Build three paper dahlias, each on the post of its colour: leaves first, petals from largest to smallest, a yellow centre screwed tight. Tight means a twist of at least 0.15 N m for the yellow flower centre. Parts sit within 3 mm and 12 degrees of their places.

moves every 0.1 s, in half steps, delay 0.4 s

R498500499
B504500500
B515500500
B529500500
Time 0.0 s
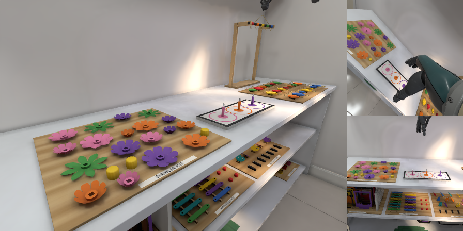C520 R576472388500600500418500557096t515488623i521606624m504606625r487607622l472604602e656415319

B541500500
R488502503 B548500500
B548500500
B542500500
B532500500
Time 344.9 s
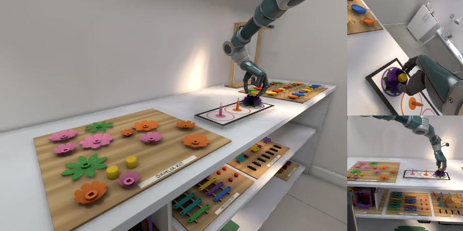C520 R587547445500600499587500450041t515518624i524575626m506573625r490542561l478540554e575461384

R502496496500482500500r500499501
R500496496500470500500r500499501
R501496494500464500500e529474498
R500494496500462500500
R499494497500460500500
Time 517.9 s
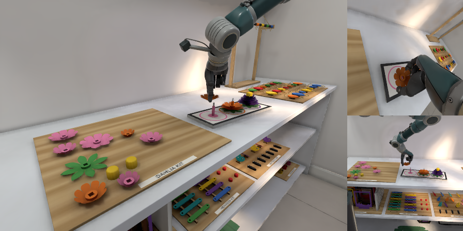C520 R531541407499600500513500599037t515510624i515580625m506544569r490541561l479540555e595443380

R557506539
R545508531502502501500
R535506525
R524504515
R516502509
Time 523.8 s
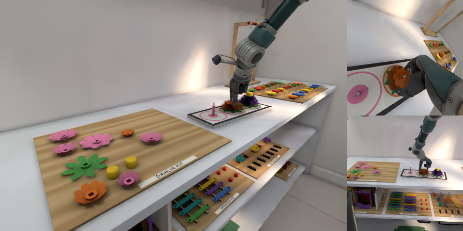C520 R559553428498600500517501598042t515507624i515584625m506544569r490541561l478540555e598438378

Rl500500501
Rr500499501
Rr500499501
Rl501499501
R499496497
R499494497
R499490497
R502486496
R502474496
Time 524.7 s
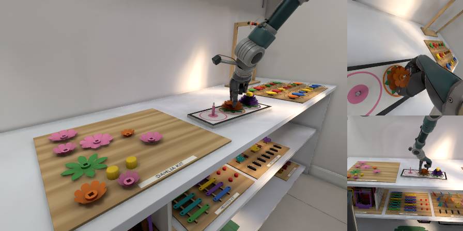C520 R559553428498600500517501598041t515508624i515585625m506543574r490540566l478540559e598438378

R501464498
R501466498
R499476497
R498488495
R495494491499498502500
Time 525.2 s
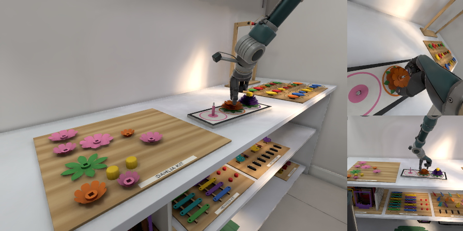C520 R559549428498600500517500598041t515508624i515585625m506543574r490540566l479539559e599434378

R492494488
R488494483500498500500
R482492477502496501500
R477492472500496500500
R475492467501496498500
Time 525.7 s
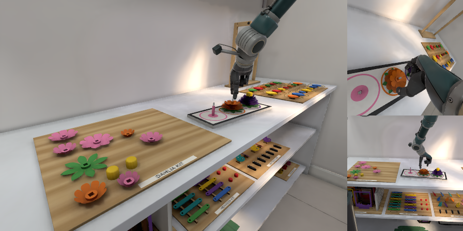C520 R558545427497600500517501599041t515508624i515585625m506543574r490540566l479539559e600431377

R469494462500494500500
R463496455500492500500
R459498449500492500500
R456500443500492500500
R453498439500492500500
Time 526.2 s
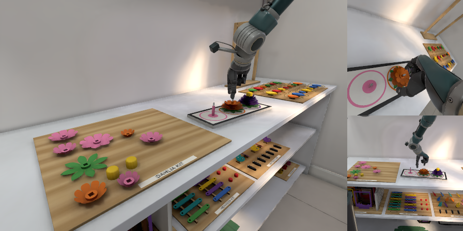C520 R553543422498600500514500599041t515508624i515585625m506543574r490540566l479539559e600430377

R447500432500490500500
R442500428500488500500
R440502425500488500500
R440500425500490500500
R438500424500490500500e473554507
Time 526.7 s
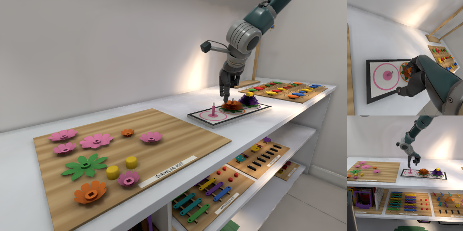C520 R542543408498600500507500600041t515508624i515585625m506543574r490540566l479539559e599435378

R437502426500488500500
R437502426500488500500
R440502425501490498500
R441502425501488498500
R441502427500488500500
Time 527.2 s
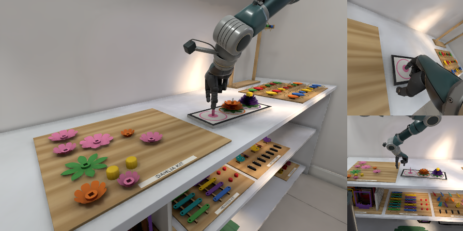C520 R524543387498600500495500600041t515508624i515585625m506543574r490540566l479539559e592451380

R442502425500488500500
R440500425500490500500e441564489
R440502425500490500500
R441502427500488500500
R441502427500488500500
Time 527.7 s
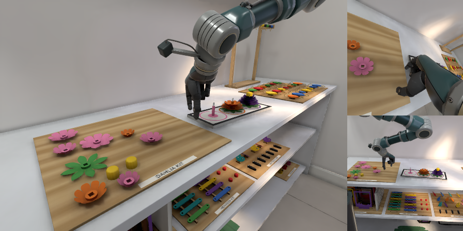C520 R508543368499600500485500599041t515508624i515585625m506543574r490540566l479539559e580470379

R441500427500488500500e428554474
R441502425500490500500
R441502427500490500500
R442504428500488500500e431536464
R444504429502488501500
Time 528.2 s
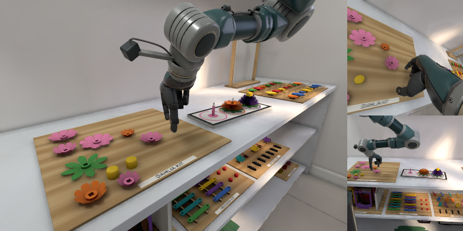C520 R491544349499600500475500597041t515508624i515585625m506543574r490540566l479539559e562487373

R449510433502490501500
R453516439500490500500
R457520445500492500500e451518467
R461522450500492500500
R465522456500492500500
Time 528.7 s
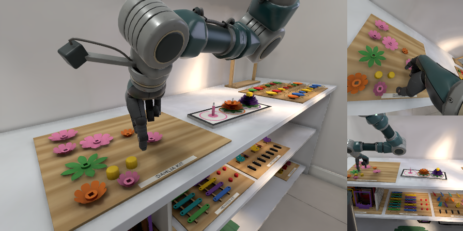C520 R477545332499600500466500594041t515508624i515585625m506543574r490540566l479539559e546496365

R470520460500494500500
R475518467500496500500
R477516472500496500500
R481512478500496500500
R487508481
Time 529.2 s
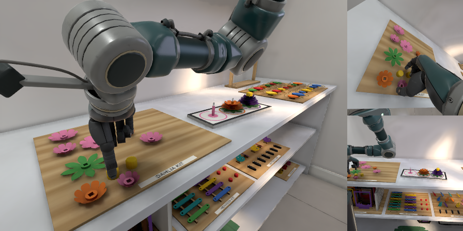C520 R464551317500600500458500591041t515508624i515585625m506543574r490540566l479539559e532502353

R492506488500498500500e488498497
R496504489
hold
hold
hold
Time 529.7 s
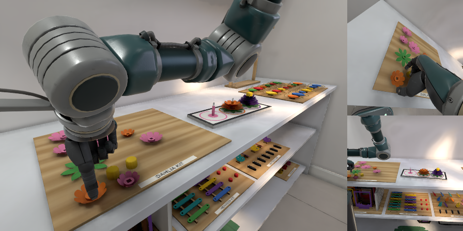C520 R459554312500600500455500589041t515508624i515585625m506543574r490540566l479539559e527504349

hold
Rt500502500i500498500
R501504498t500504500i500496500
R501508498t500513499i501487499m500500498r500501498l500500498
R501510498t500502500i501497500m500501500r500501500l500499500
R499510497t500498500i500503500m500500501r500500501l500500501
R499510497499500502500m500500501
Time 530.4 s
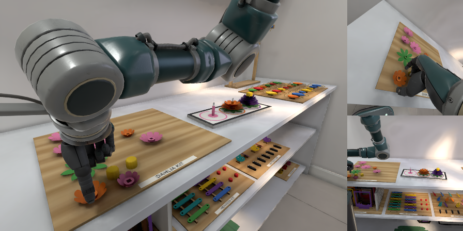C520 R459555311500600500455500589039t515510624i515583625m506543574r490540566l479539559e527503349

R499510497
R501510498
R499508497
R499510497
R501510498
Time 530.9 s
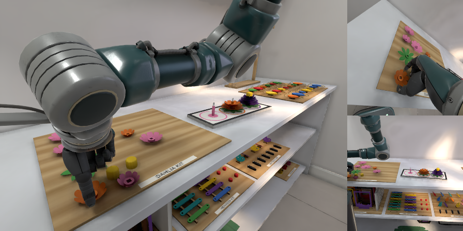C520 R459558311499600500455500589037t515511624i515582625m506544574r490540566l479539560e528504348

R501506498
R501504498
hold
R501502498
hold
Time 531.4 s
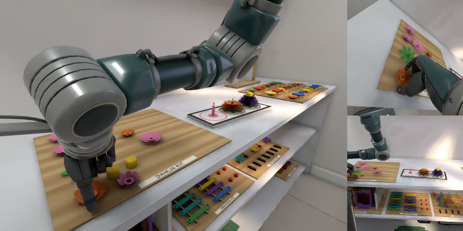C520 R459560311499600500455500589037t515511624i515583625m506544574r490540566l479539560e528505348

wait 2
Rt500506500i500495500
hold
Rt500506500i500495500
Rt500504500i500495500
Rt500501500i500498500
Rt500503500i500496500m500500498r500500498l500500498
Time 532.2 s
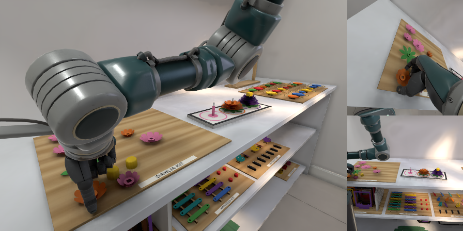C520 R459561311499600500455500589034t515514624i515580625m506544574r490540566l479539560e528505348

Rm500500497r500500497
Rt500505499i500495499m500500497l500500497
Rm500500497r500500497
Rt501505499m500500497l501501498
Rt500505500i501496500r500501498
